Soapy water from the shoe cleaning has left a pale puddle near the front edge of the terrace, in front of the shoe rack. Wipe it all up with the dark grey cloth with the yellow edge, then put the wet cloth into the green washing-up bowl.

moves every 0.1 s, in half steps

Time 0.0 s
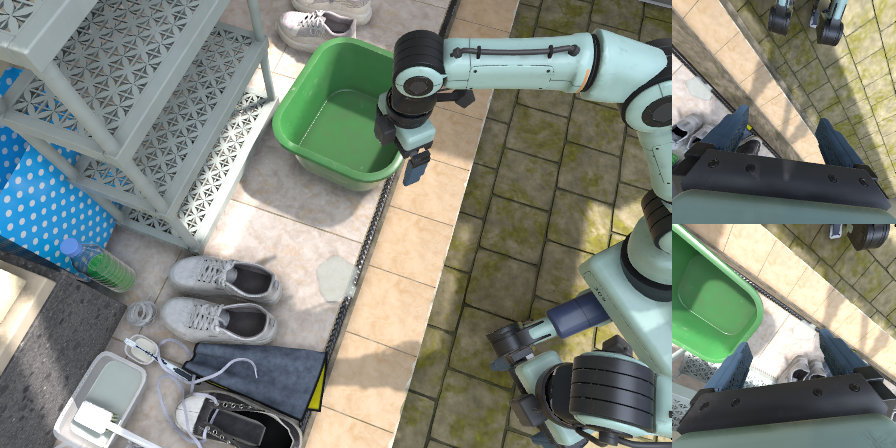C567 R527678355500600500542500409094e601619346 L564675255500600500542500409094e637617237

hold
R495508487499502504500
R485520465498506509497
R473534437498510515500
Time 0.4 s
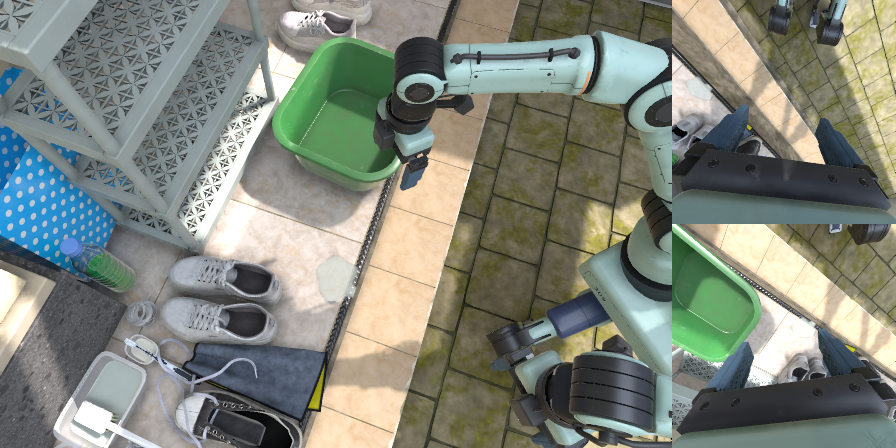C567 R526679353498600500541501409091e601618345 L564675255500600500542500409094e637617237

R463546412495514522500
R457554399494516526500
R455558392494518526497
R453558388495518528507
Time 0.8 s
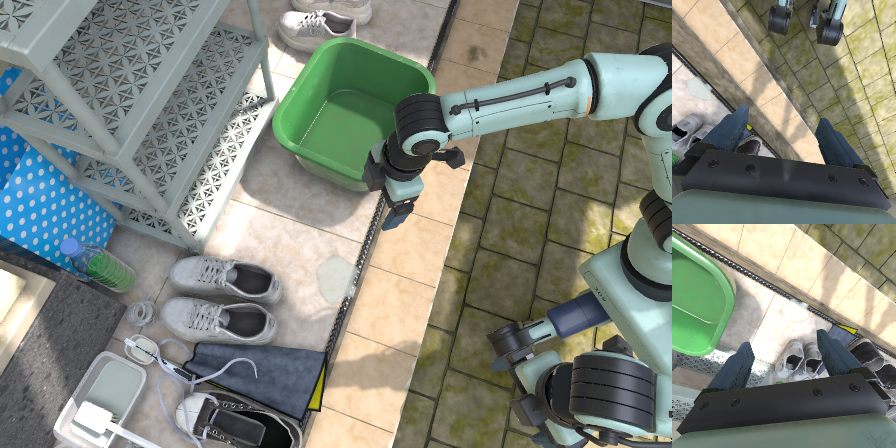C567 R518688335483599498531504405088e602617343 L564675255500600500542500409094e637617237

R453560388495518528500
R453558388495518528500
R454560388493518529496
R453558388493518529500
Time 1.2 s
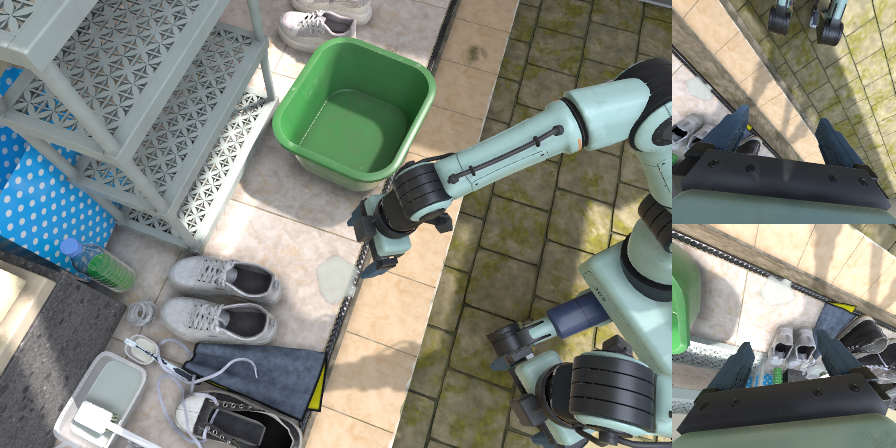C567 R510698317467594498520505402088e598619339 L564675255500600500542500409094e637617237

R453558390493518529494
R453558390495518528504
R455558390495516528490
R455558390495516528500
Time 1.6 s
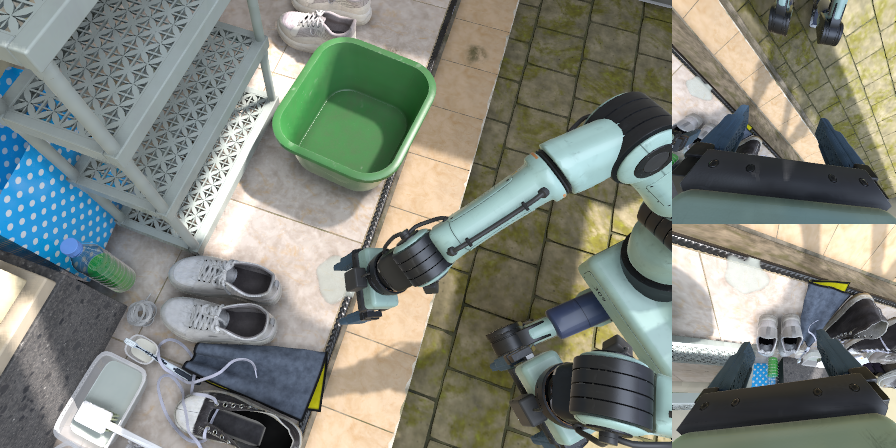C567 R503707301454589499510504401087e592624330 L564675255500600500542500409094e637617237

R454560392493518531500
R451564397493520531500
R448568402494520533500
R446574413495516528500
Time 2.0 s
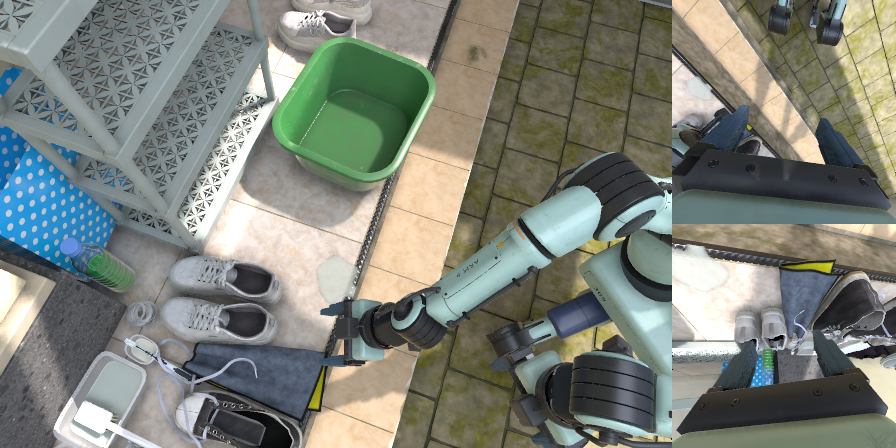C567 R494719281438579502497501400078e586632314 L564675255500600500542500409094e637617237

R445580423497512519500
R446588442
R446596458500504506500
R445604473
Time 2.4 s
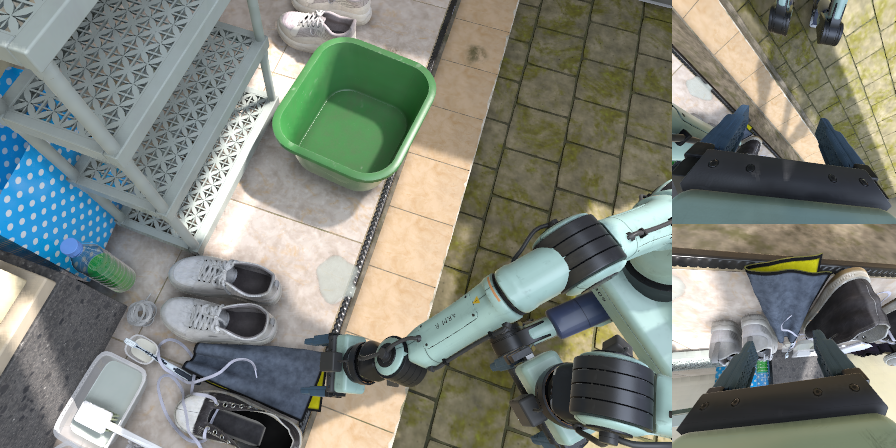C567 R486732272434575504494500400078e581648300 L564675255500600500542500409094e637617237

R446606481
R450598490
R457582495
R471556499
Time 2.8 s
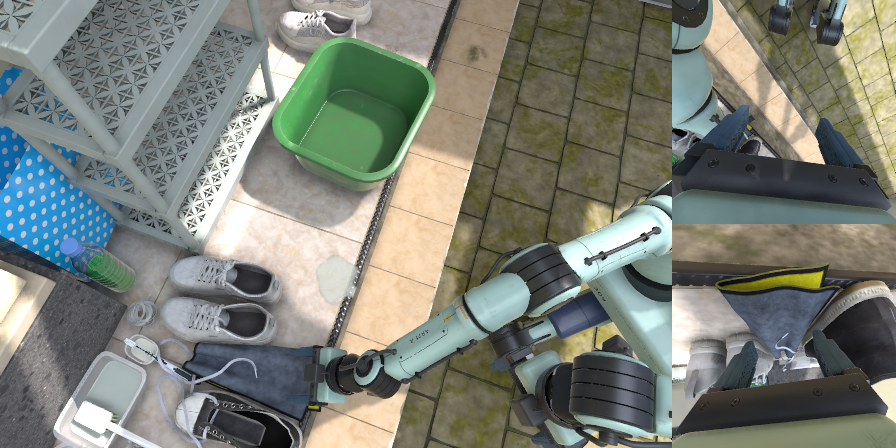C567 R477749268433574504493499400078e575668296 L564675255500600500542500409094e637617237

R482530503
R492512502
hold
hold
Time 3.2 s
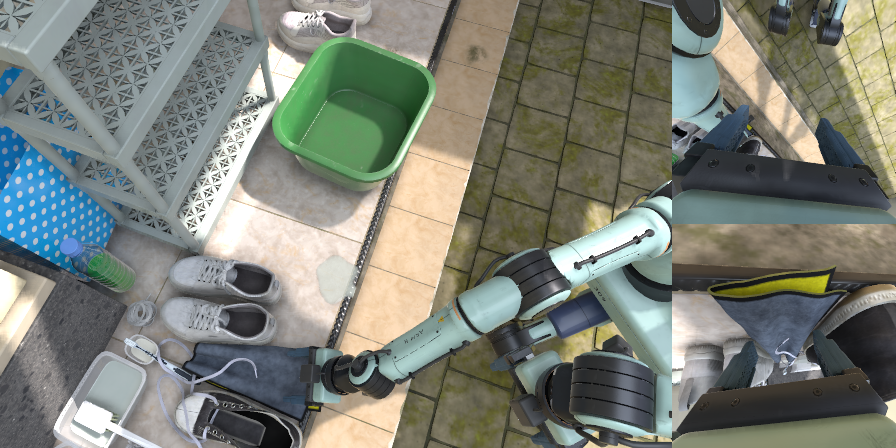C567 R476752269433574504493500400078e574674297 L564675255500600500542500409094e637617237

hold
R500502500
R498516501
R497530503502500499500
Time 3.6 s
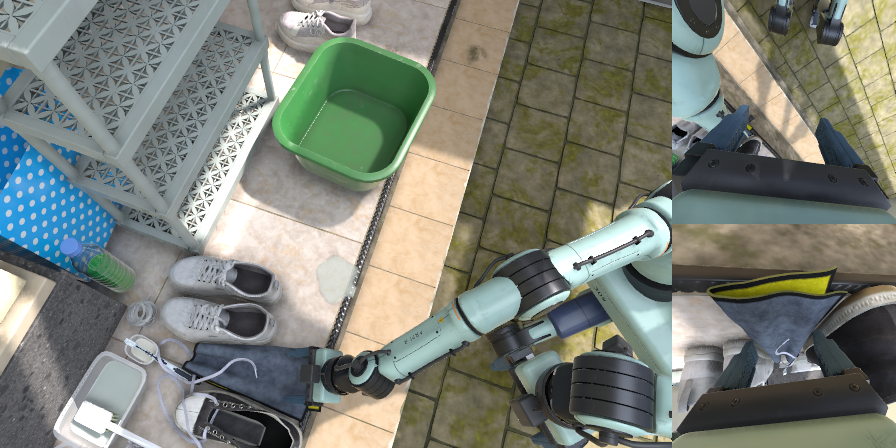C567 R476753269433574504493500400078e574674296 L564675255500600500542500409094e637617237

R495538503
R495538503
R497528503
R498518501
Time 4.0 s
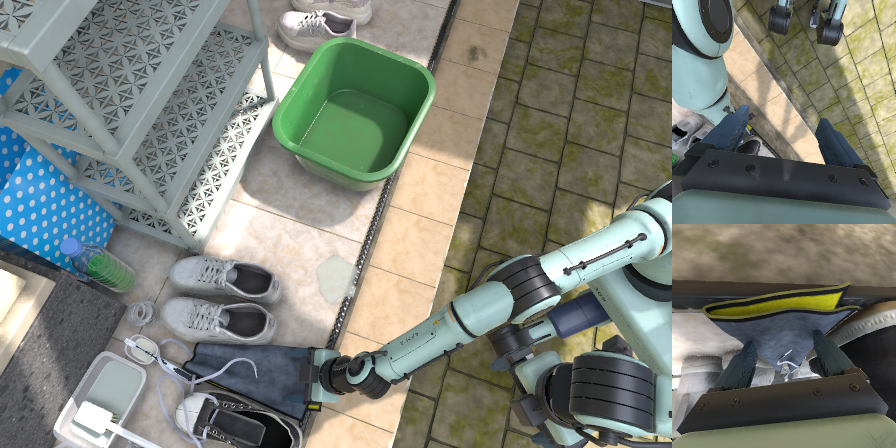C567 R475759269433574505493501400078e574681296 L564675255500600500542500409094e637617237

R500512500
R500508500
R500510500
R500510500
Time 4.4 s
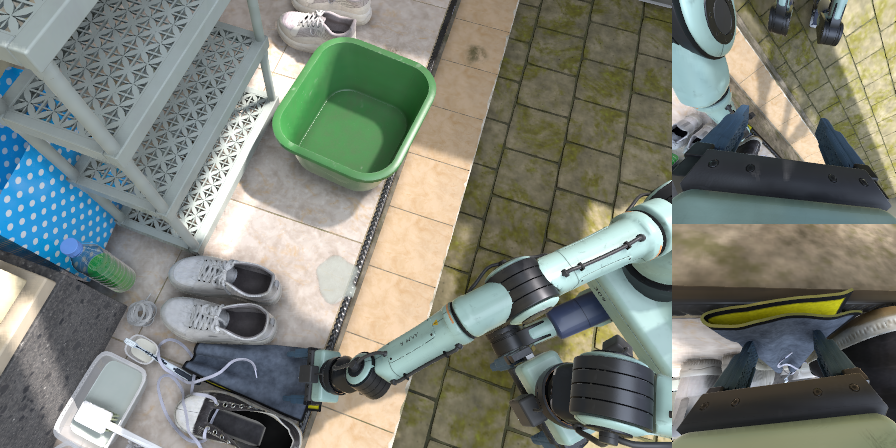C567 R475760269433574505493500400078e574683296 L564675255500600500542500409094e637617237

R500510500
R500510500
hold
hold
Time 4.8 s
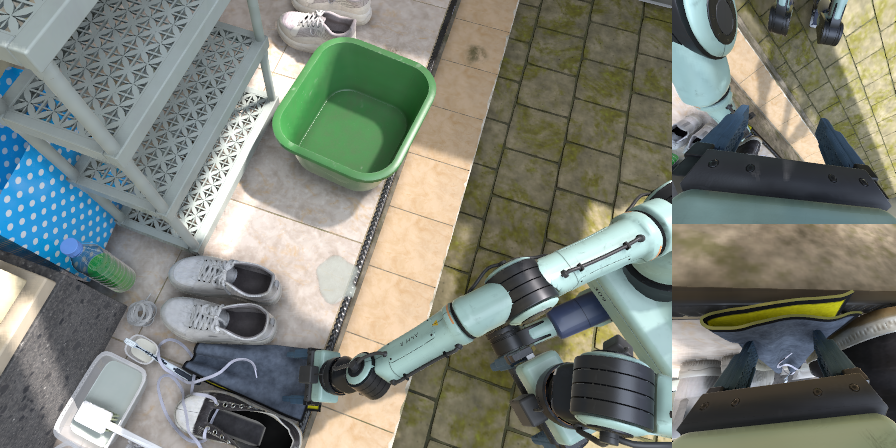C567 R475760269433574505493500400078e574684296 L564675255500600500542500409094e637617237

hold
R502510501499500498490
R502510501499500498490
R502510501499502498490
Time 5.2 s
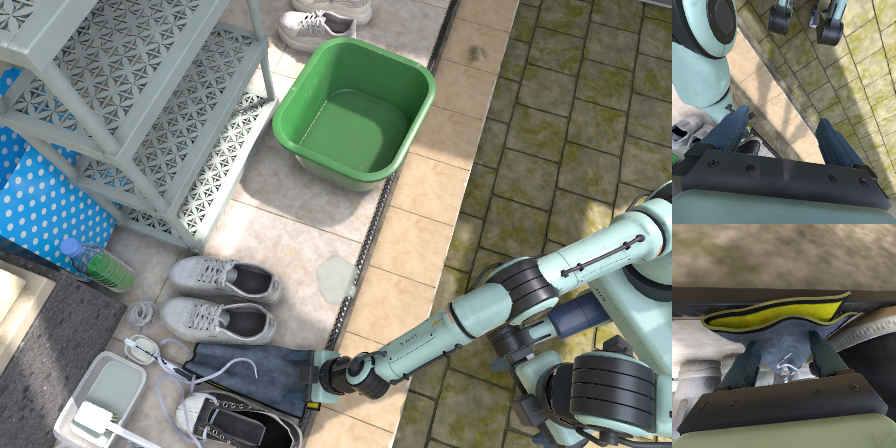C567 R475760269433574504493500400059e574683296 L564675255500600500542500409094e637617237

R502510501500502500490
R502510501500502500490
R502510501499500498490
R502510501499500498490
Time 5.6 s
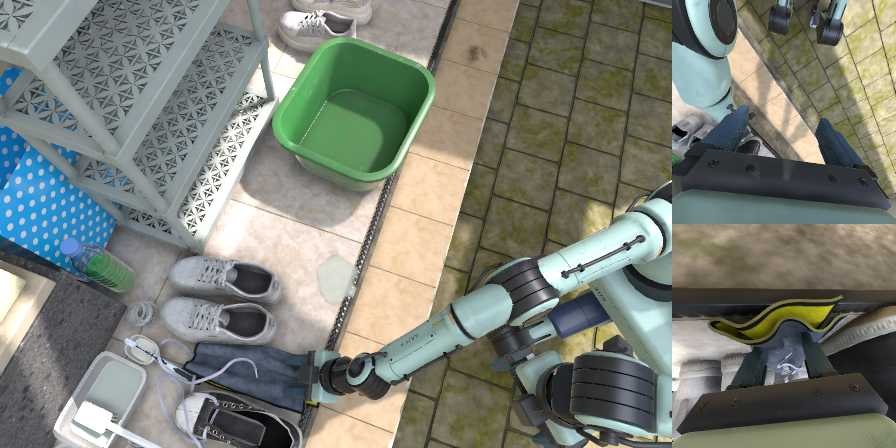C567 R475760269433574505493500400039e574684296 L564675255500600500542500409094e637617237

R502512501499500498490
R502512501499502498490
R502512501499502498490
R502512501499502498490
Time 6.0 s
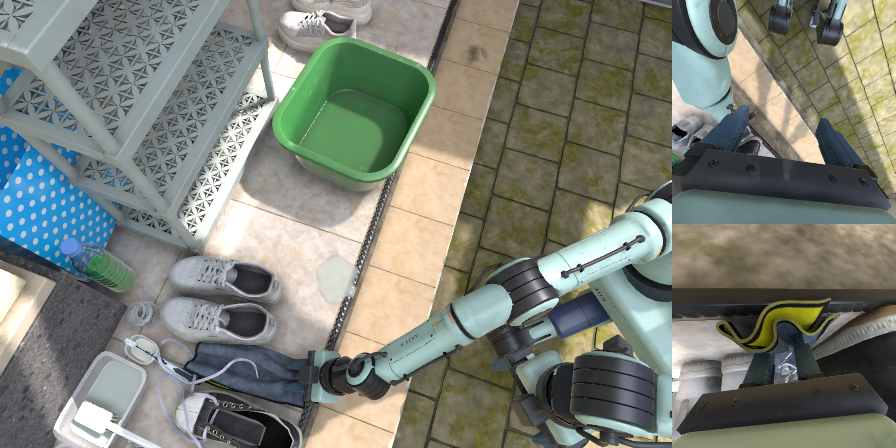C567 R475760269433574505492499400020e574684296 L564675255500600500542500409094e637617237

R502512501499500498490
R502512501499500498490
R502508501499500498490
R503486503499500498494
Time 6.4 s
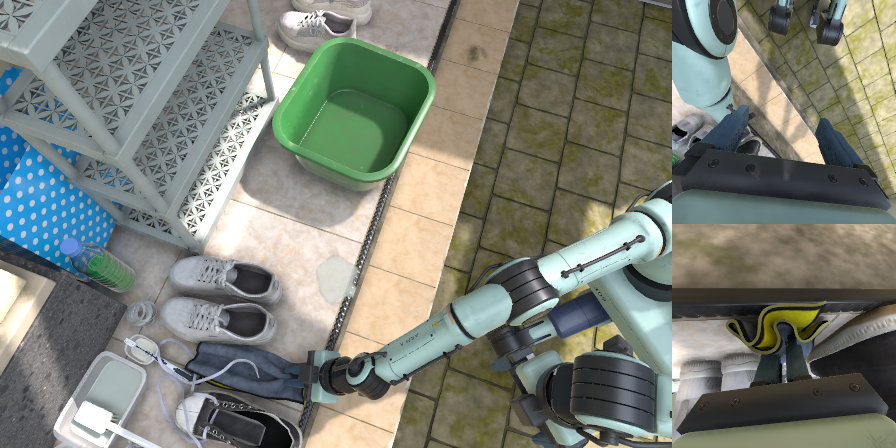C567 R475760269433574505492499400010e574684296 L564675255500600500542500409094e637617237

R503460503499500498494
R503430503499500498495
R505406503500500500495
R512394505500500500495
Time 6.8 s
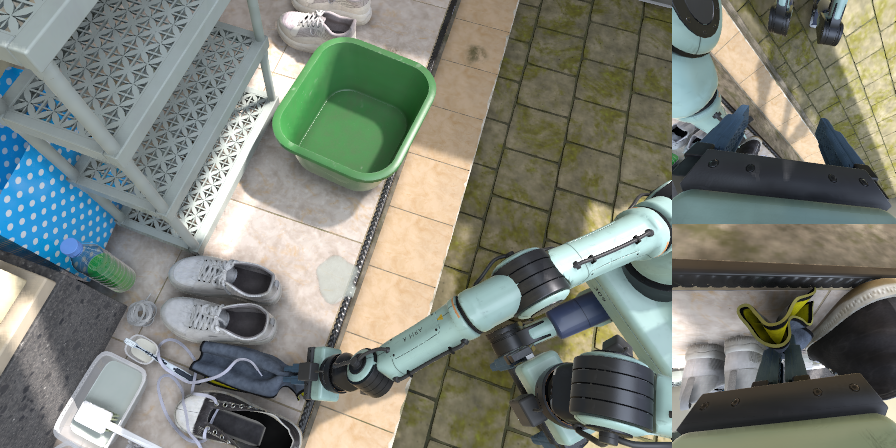C567 R475749270433574504492499400010e574674297 L564675255500600500542500409094e637617237

R517388510
R526382514
R534380518
R538378521
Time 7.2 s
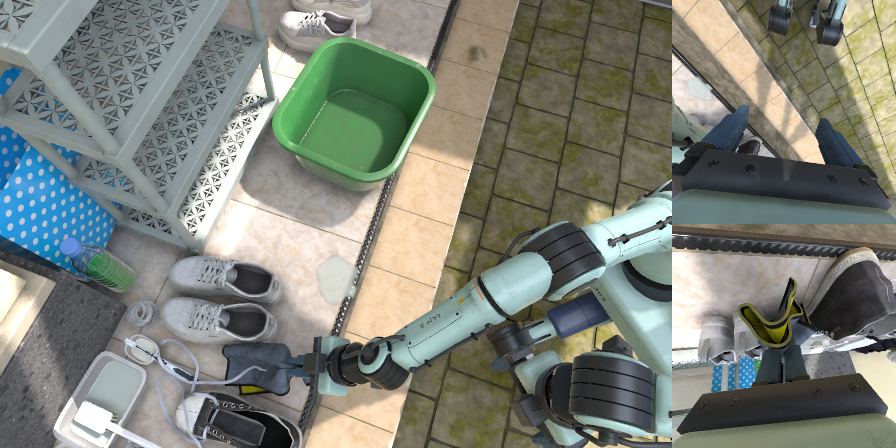C567 R479732271433574504492499400010e578655300 L564675255500600500542500409094e637617237

R540382521
R534400518
R527424516
R515454511
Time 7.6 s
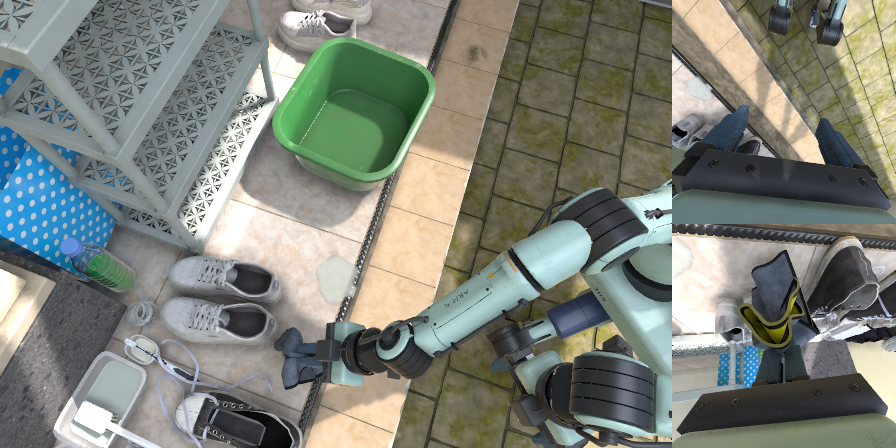C567 R485714275433574504492499400010e583639305 L564675255500600500542500409094e637617237

hold
hold
hold
R500500500
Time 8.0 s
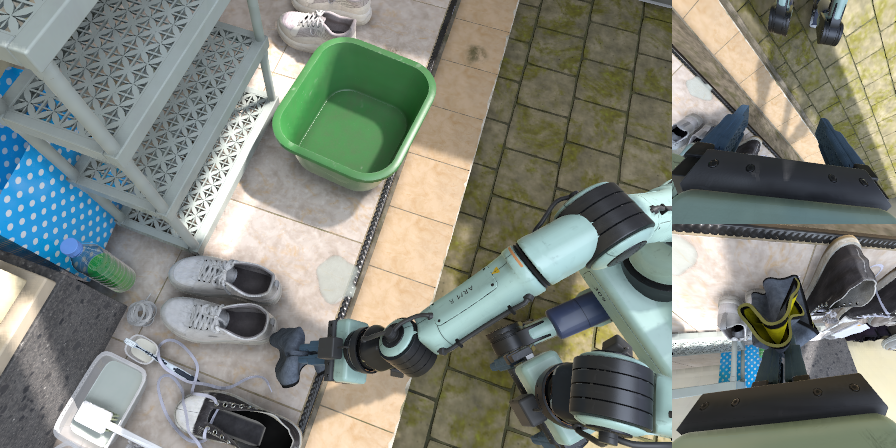C567 R486712275433574504492499400010e584637306 L564675255500600500542500409094e637617237

hold
hold
hold
hold
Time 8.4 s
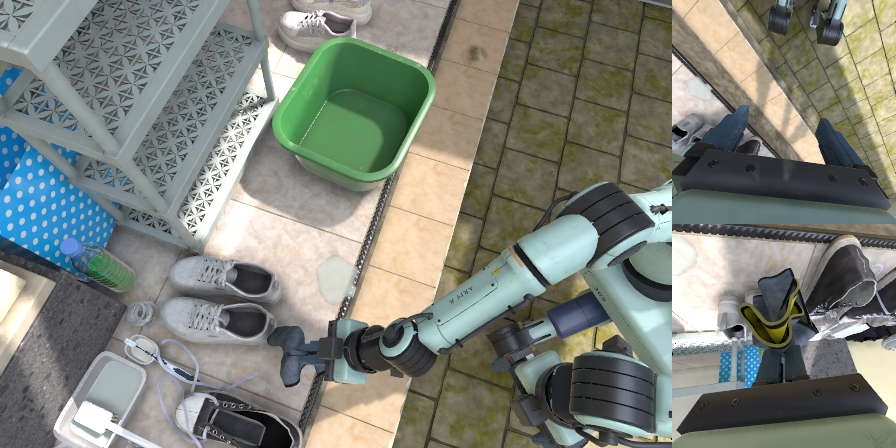C567 R486712275433574504492499400010e585637306 L564675255500600500542500409094e637617237

hold
hold
hold
hold
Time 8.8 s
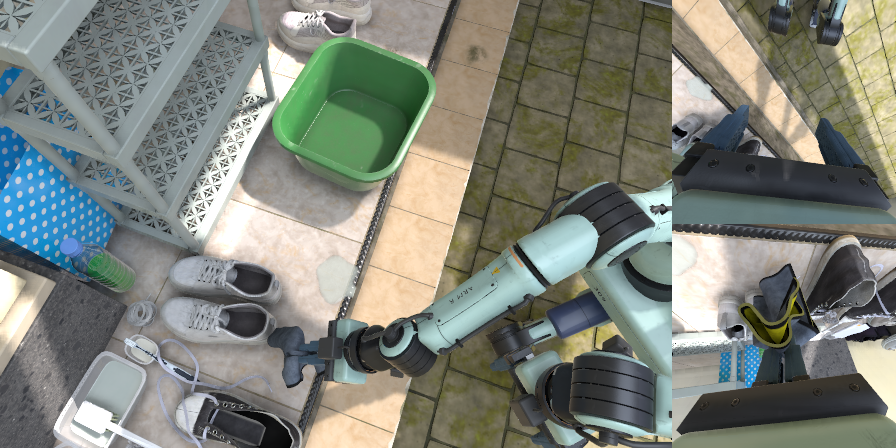C567 R486712275433574504492499400010e584637306 L564675255500600500542500409094e637617237

hold
hold
hold
hold
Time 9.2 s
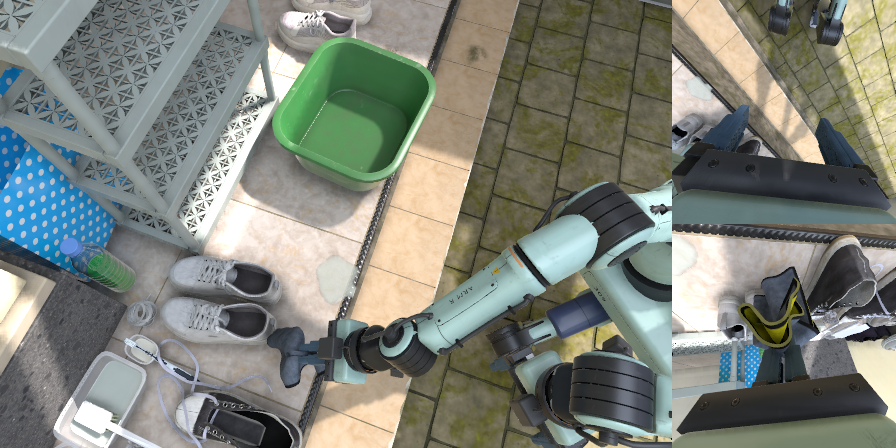C567 R486712275433574504492499400010e584637306 L564675255500600500542500409094e637617237

hold
hold
hold
hold
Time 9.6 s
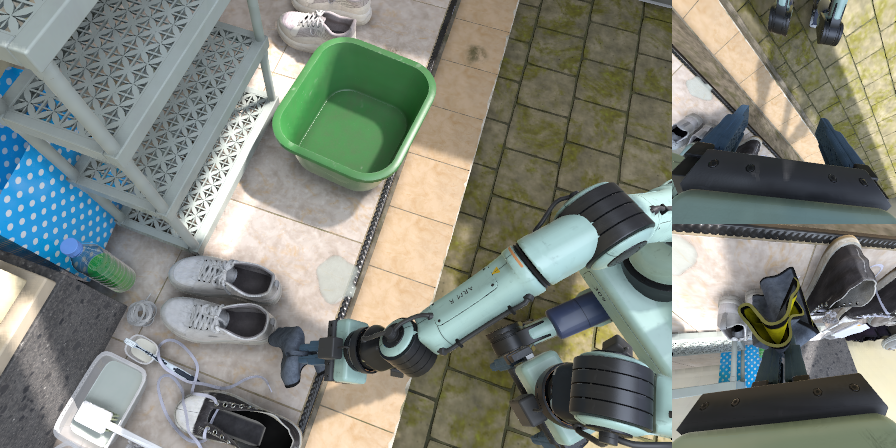C567 R486712275433574504492499400010e584637306 L564675255500600500542500409094e637617237

hold
hold
hold
hold
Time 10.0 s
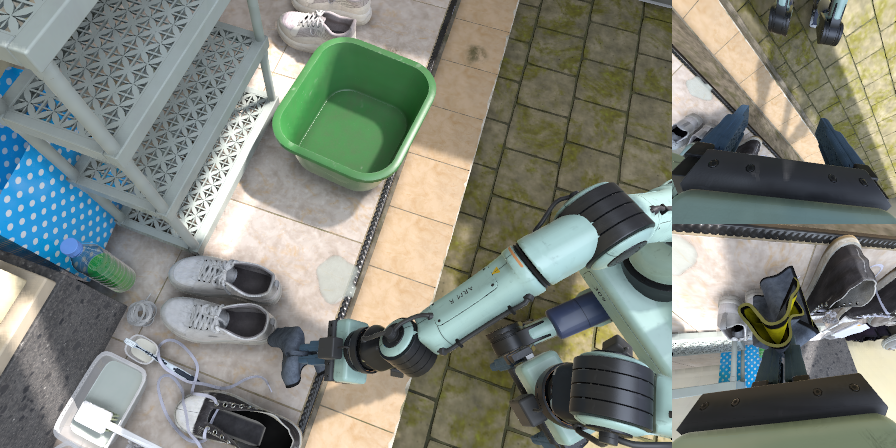C567 R486712275433574504492499400010e584637306 L564675255500600500542500409094e637617237

hold
hold
hold
R505524513500508494500
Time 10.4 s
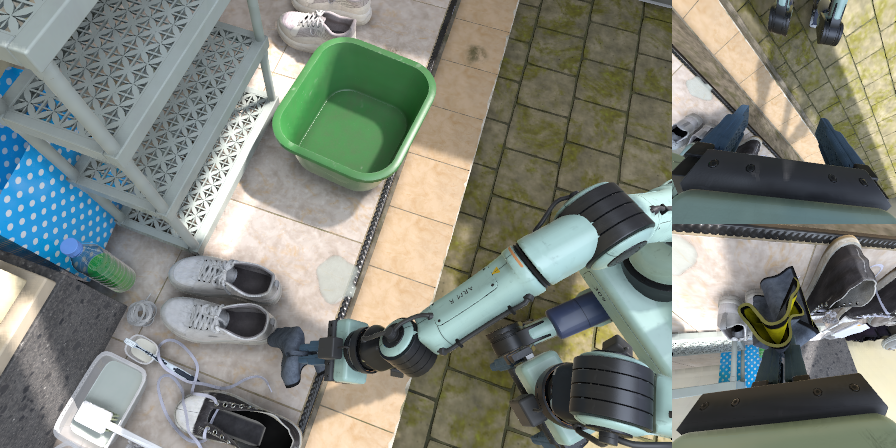C567 R486712275433574504492499400010e584637306 L564675255500600500542500409094e637617237

R511552528498516486500
R516586545496526478500
R521606557495530474500
R525616564494534470500e462558514
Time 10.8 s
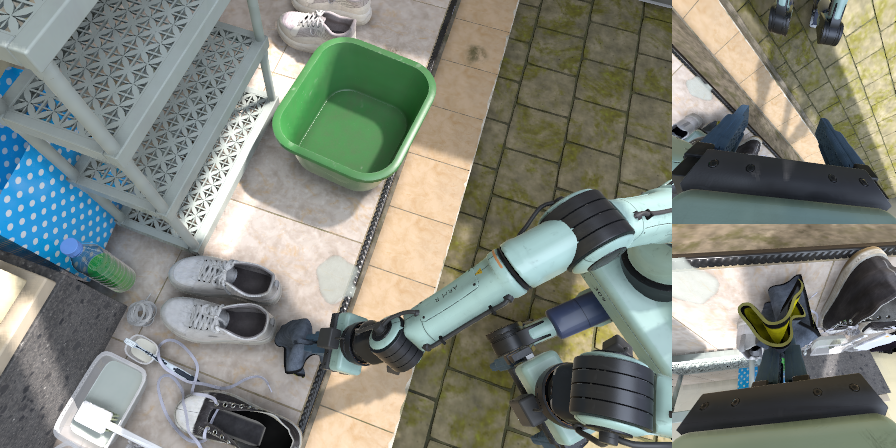C567 R489726282444582512478499402010e581642306 L564675255500600500542500409094e637617237

R526616568495534472500
R520608569496526478500
R515600566499516488500
R511592567
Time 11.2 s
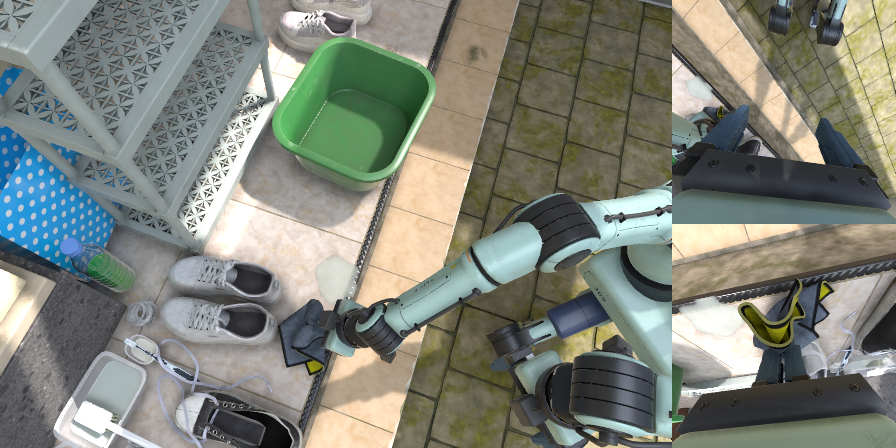C567 R491742292455588517465500406009e576651309 L564675255500600500542500409094e637617237

R510588570
R510580572
R510572572
R515554566
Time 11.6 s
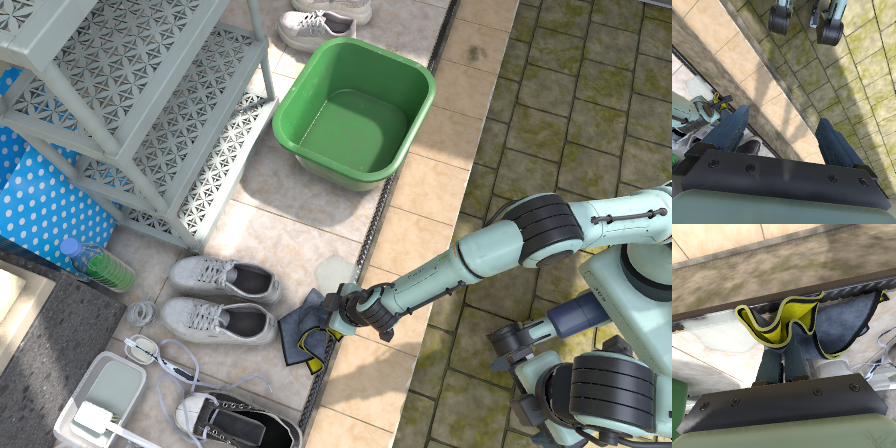C567 R493757305456588517464500407009e574656312 L564675255500600500542500409094e637617237

R518536561
R519518559
R522510560
R522508560
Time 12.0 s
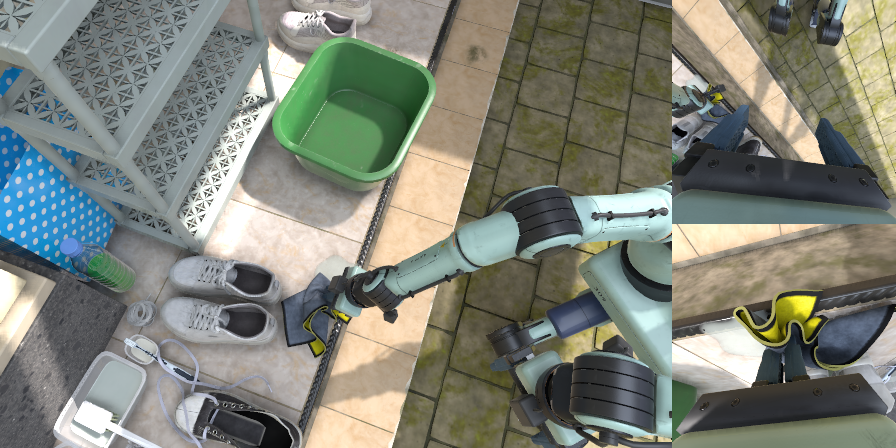C567 R496760315455588517464500407009e573655314 L564675255500600500542500409094e637617237

R524506560
R524506560
R524504560
R524504562
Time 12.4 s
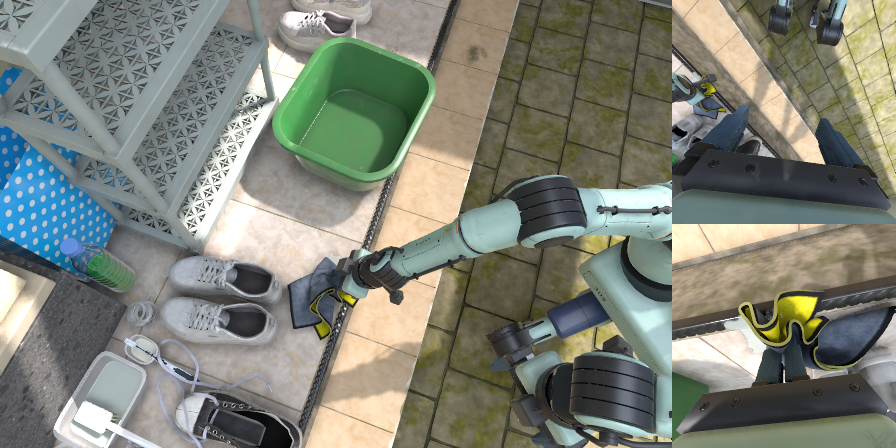C567 R500760325455588517464500407010e574652317 L564675255500600500542500409094e637617237

R524504562
R524504560
R523504558
R523504558
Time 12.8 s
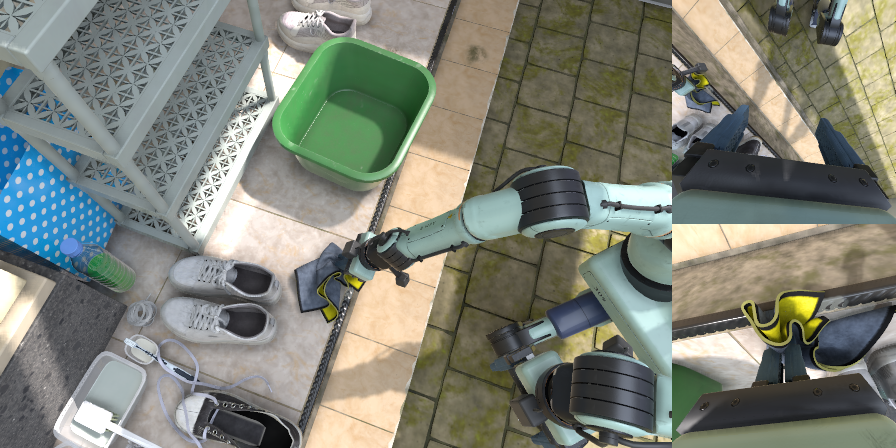C567 R504760334455588517464500407010e575649320 L564675255500600500542500409094e637617237

R523504558
R523504556
R523504556
R520504555
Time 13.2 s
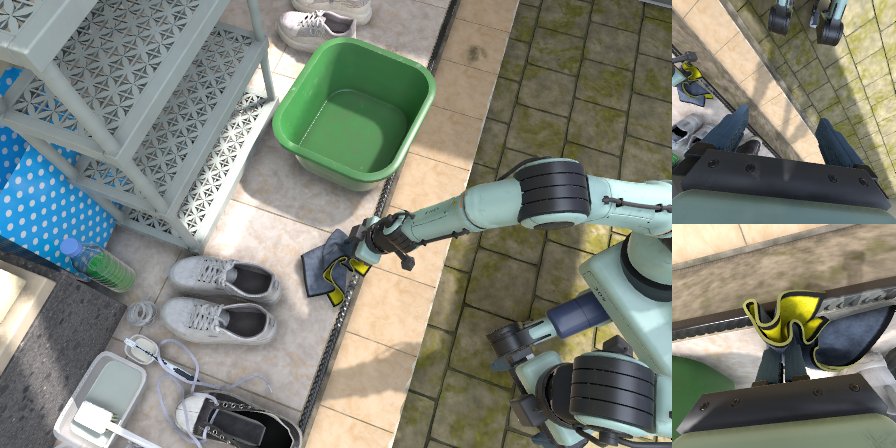C567 R507760343455588517464500407010e575648322 L564675255500600500542500409094e637617237

R520500555
R518484545
R515460535
R509424518
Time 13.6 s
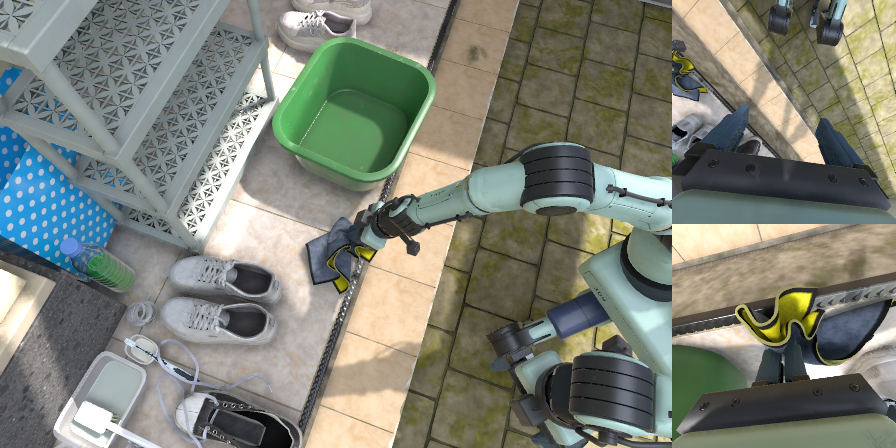C567 R510757350456588517464500407009e577645326 L564675255500600500542500409094e637617237

R503390505
R501368498
R501360496e571418577
R501358498499500498500e574426562
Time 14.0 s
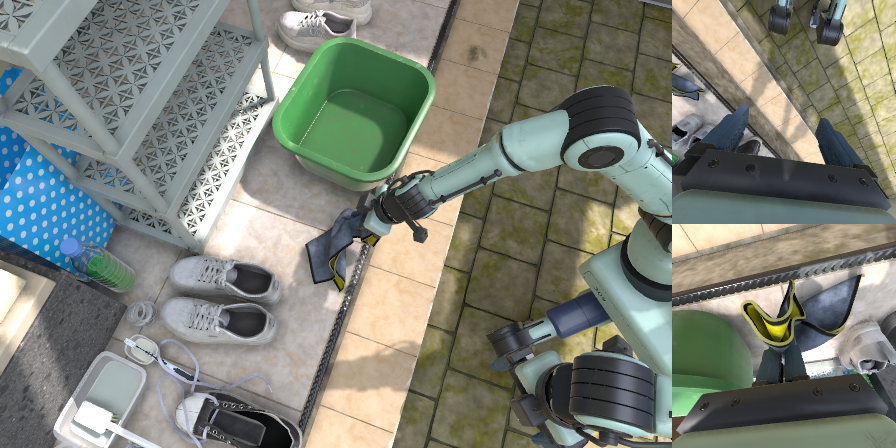C567 R511736350456588517464500407009e586631338 L564675255500600500542500409094e637617237

R502358501
R505358505
R507360511
R508360514
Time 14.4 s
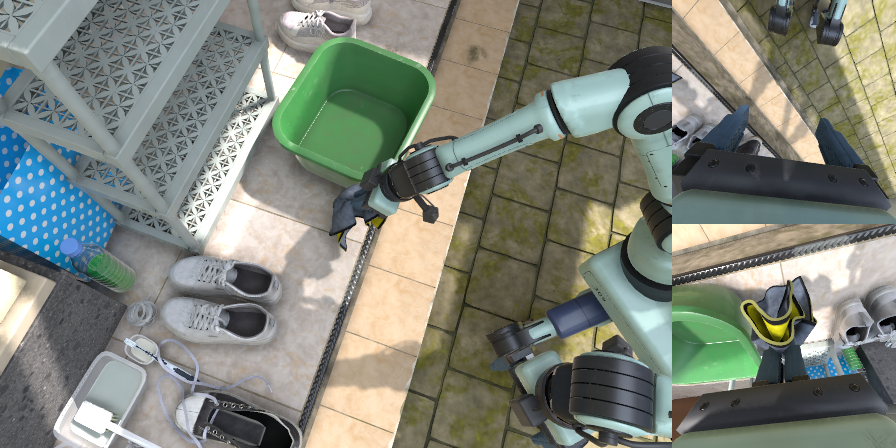C567 R511712351456588517464500407009e598620344 L564675255500600500542500409094e637617237

R509360518
R511360518
R511366518
R508384514
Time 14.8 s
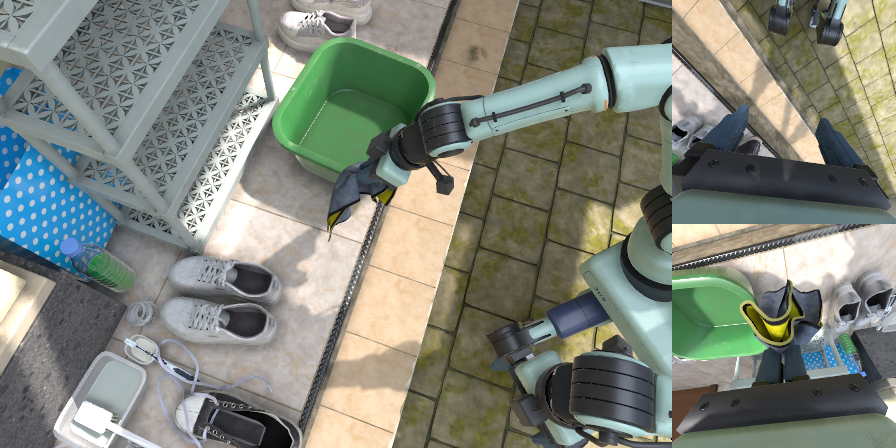C567 R513689354456588517464500407009e609613345 L564675255500600500542500409094e637617237

R507410511
R504446507
hold
R501492502
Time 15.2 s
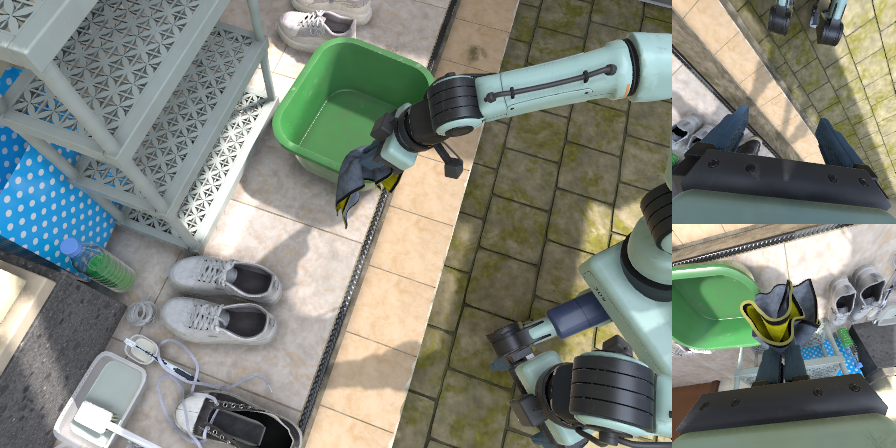C567 R514680355457588517464500407009e612611345 L564675255500600500542500409094e637617237

hold
hold
hold
hold
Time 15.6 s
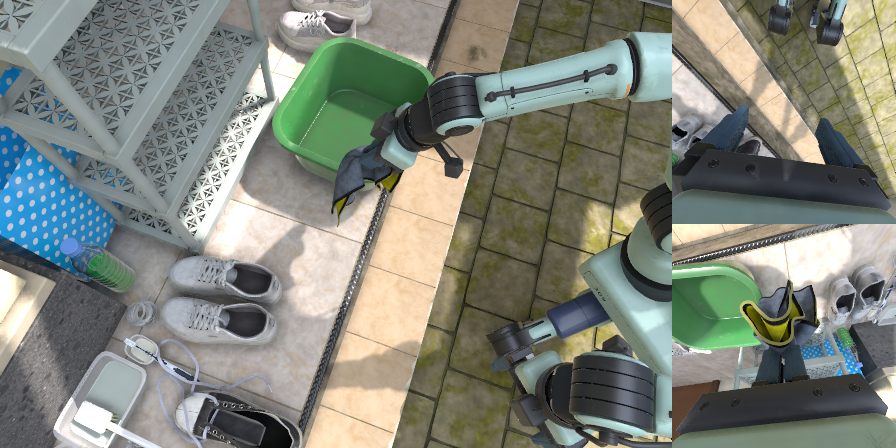C567 R514680355456588517464500407009e613611345 L564675255500600500542500409094e637617237

hold
hold
hold
hold
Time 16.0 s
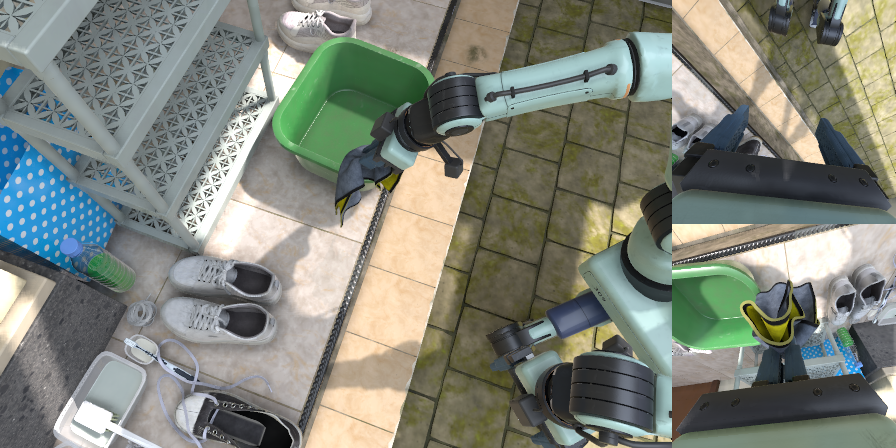C567 R514680355456588517464500407009e613611345 L564675255500600500542500409094e637617237

hold
hold
hold
hold
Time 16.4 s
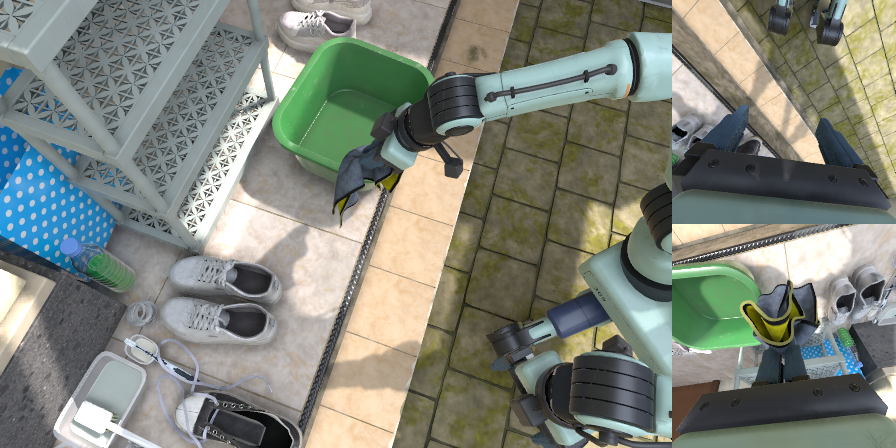C567 R514680355456588517464500407009e613611345 L564675255500600500542500409094e637617237

hold
hold
hold
hold
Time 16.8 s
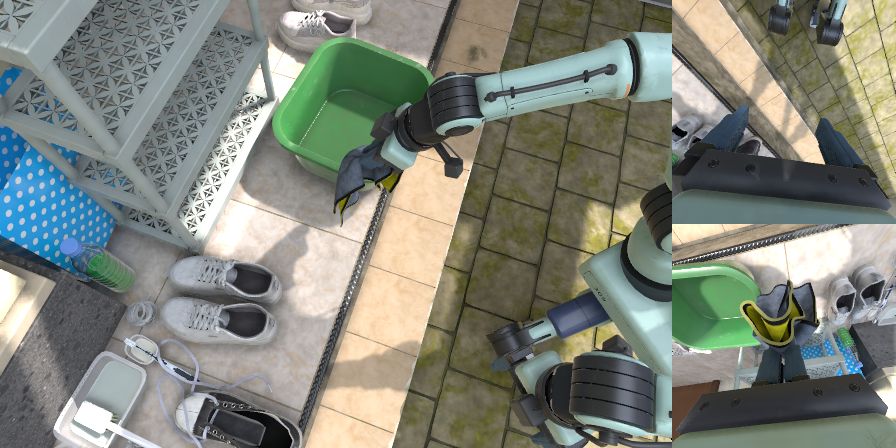C567 R514680355456588517464500407009e613611345 L564675255500600500542500409094e637617237

hold
hold
hold
hold
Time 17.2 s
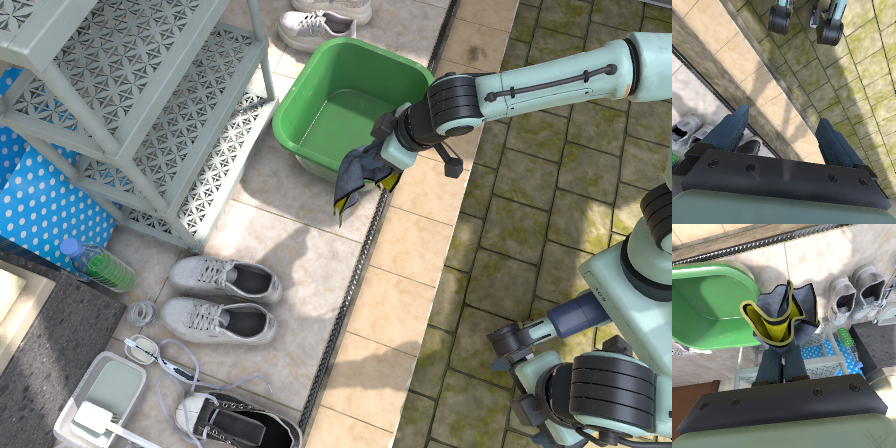C567 R514680355456588517464500407009e613611345 L564675255500600500542500409094e637617237

hold
hold
hold
hold
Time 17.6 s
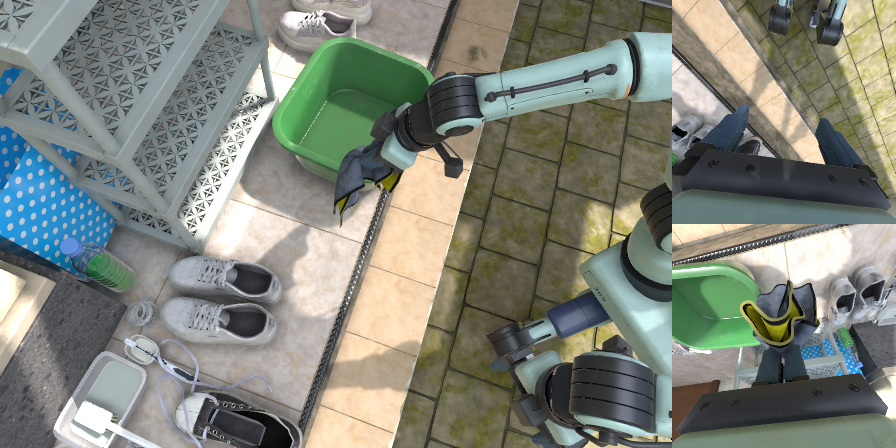C567 R514680355456588517464500407009e613611345 L564675255500600500542500409094e637617237

hold
hold
hold
R501500529499502498500
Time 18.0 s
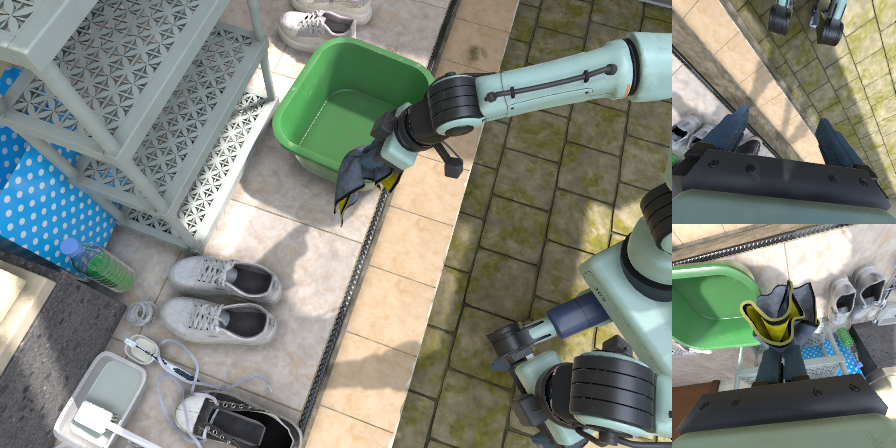C567 R514680355456588517464500407009e613611345 L564675255500600500542500409094e637617237

R505500559499504496500
R509502597498508494500
R512502619498508492500
R514502633498510492500
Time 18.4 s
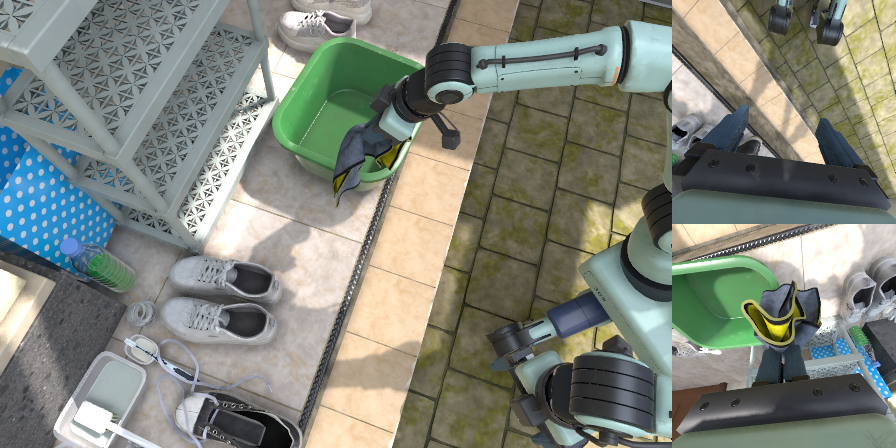C567 R515680371460590518461501408009e611612347 L564675255500600500542500409094e637617237

R515500637499508490500
R515500639499510490500
R515502639499510490500
R513510639500510492500
